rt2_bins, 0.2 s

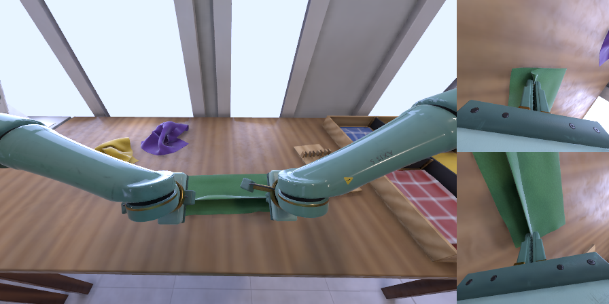R 477 -123 25, 47 1 -88, 88 0 47, 3. L 470 125 26, 47 -1 -88, 88 0 47, 3. Base. Head 0 42. Camera 228 0 433, 74 0 -67, 0 -100 0

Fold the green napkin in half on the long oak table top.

0 128 128 128 127 131 129 195 128 128 129 128 130 128 195 128 128 128 128 128
